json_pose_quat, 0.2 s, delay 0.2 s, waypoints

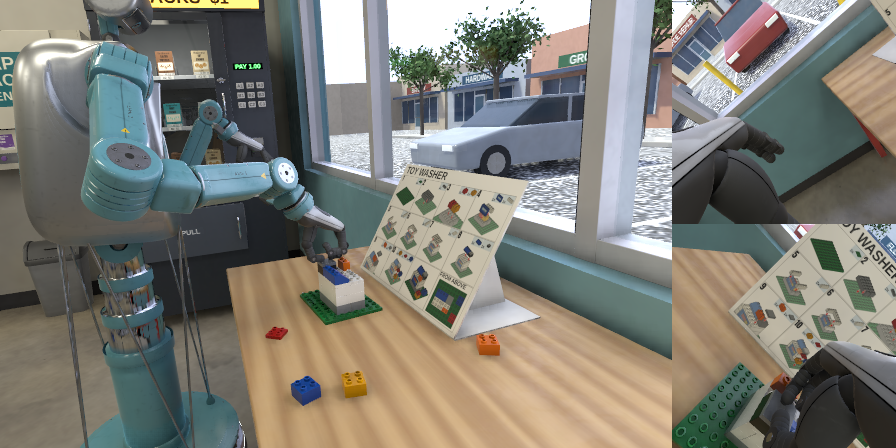R 390 -385 90, -2 0 -100, 100 -7 -2, 1, tips 18 35 105, 19 58 105, 6 44 75. L 396 104 243, 0 0 -100, -100 0 0, 96, tips 15 12 123, 21 -106 124, 4 -106 125. Base. Camera 24 -1159 385, 44 87 -24, 88 -47 -7
{"right": {"position": [0.390, -0.385, 0.090], "rotation": [0.006, -0.730, -0.683, 0.009], "gripper": 0.001, "thumb": [0.018, 0.035, 0.105], "index": [0.019, 0.058, 0.105], "middle": [0.006, 0.044, 0.075]}, "left": {"position": [0.396, 0.104, 0.243], "rotation": [0.000, -0.707, 0.707, -0.001], "gripper": 0.096, "thumb": [0.015, 0.012, 0.123], "index": [0.021, -0.106, 0.124], "middle": [0.004, -0.106, 0.125]}, "base": [0.000, 0.000, 0.000]}

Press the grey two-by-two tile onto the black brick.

{"right": {"position": [0.388, -0.385, 0.090], "rotation": [0.001, -0.730, -0.684, 0.003], "gripper": 0.000, "thumb": [0.018, 0.038, 0.105], "index": [0.019, 0.057, 0.106], "middle": [0.006, 0.044, 0.072]}}
